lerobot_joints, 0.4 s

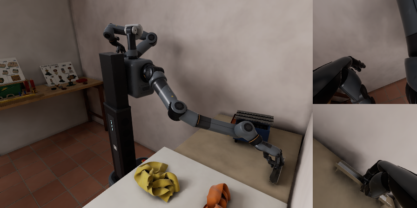R joints -17 54 21 57 14 -36 62, 265 -895 797, 6 -25 -97, 20 -94 26, 0, tips 17 42 122, 24 55 124, 6 55 124, -13 40 61. L joints 124 7 53 136 -119 -115 -105, 143 354 1238, 0 1 -100, -92 -38 0, 96, tips 17 13 122, 29 -106 123, 6 -107 125, -18 -107 121. Torso joints 637. Base. Camera -605 -1108 1424, 56 74 -37, 79 -62 -4
{"right_j1.pos": -16.8, "right_j2.pos": 54.3, "right_j3.pos": 21.3, "right_j4.pos": 57.3, "right_j5.pos": 14.0, "right_j6.pos": -35.9, "right_j7.pos": 62.1, "right_grip.pos": 0, "right_thumb_x.pos": 16.6, "right_thumb_y.pos": 41.6, "right_thumb_z.pos": 122.4, "right_index_x.pos": 24.2, "right_index_y.pos": 55.2, "right_index_z.pos": 124.0, "right_middle_x.pos": 5.6, "right_middle_y.pos": 55.3, "right_middle_z.pos": 124.2, "right_ring_x.pos": -13.2, "right_ring_y.pos": 40.4, "right_ring_z.pos": 61.3, "left_j1.pos": 123.7, "left_j2.pos": 7.2, "left_j3.pos": 53.1, "left_j4.pos": 135.8, "left_j5.pos": -118.6, "left_j6.pos": -114.9, "left_j7.pos": -104.6, "left_grip.pos": 100, "left_thumb_x.pos": 16.8, "left_thumb_y.pos": 12.7, "left_thumb_z.pos": 121.9, "left_index_x.pos": 29.1, "left_index_y.pos": -106.0, "left_index_z.pos": 123.5, "left_middle_x.pos": 5.6, "left_middle_y.pos": -106.9, "left_middle_z.pos": 124.6, "left_ring_x.pos": -18.0, "left_ring_y.pos": -107.0, "left_ring_z.pos": 121.0, "t1.pos": 637.2, "forward.pos": 0.0, "left.pos": 0.0, "turn_left.pos": 0.0}

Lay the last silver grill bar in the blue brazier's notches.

{"right_j1.pos": -21.6, "right_j2.pos": 55.8, "right_j3.pos": 25.1, "right_j4.pos": 65.1, "right_j5.pos": 17.1, "right_j6.pos": -41.3, "right_j7.pos": 60.9, "right_grip.pos": 0, "right_thumb_x.pos": 21.6, "right_thumb_y.pos": 70.0, "right_thumb_z.pos": 107.5, "right_index_x.pos": 23.3, "right_index_y.pos": 39.9, "right_index_z.pos": 116.9, "right_middle_x.pos": 5.6, "right_middle_y.pos": 39.7, "right_middle_z.pos": 115.4, "right_ring_x.pos": -13.2, "right_ring_y.pos": 41.4, "right_ring_z.pos": 57.6, "left_j1.pos": 123.6, "left_j2.pos": 7.1, "left_j3.pos": 53.1, "left_j4.pos": 135.8, "left_j5.pos": -118.6, "left_j6.pos": -114.9, "left_j7.pos": -104.5, "left_grip.pos": 100, "left_thumb_x.pos": 16.9, "left_thumb_y.pos": 12.6, "left_thumb_z.pos": 122.0, "left_index_x.pos": 29.1, "left_index_y.pos": -106.0, "left_index_z.pos": 123.5, "left_middle_x.pos": 5.6, "left_middle_y.pos": -106.9, "left_middle_z.pos": 124.6, "left_ring_x.pos": -18.0, "left_ring_y.pos": -107.0, "left_ring_z.pos": 121.0, "t1.pos": 637.3, "forward.pos": 0.0, "left.pos": 0.0, "turn_left.pos": 0.0}
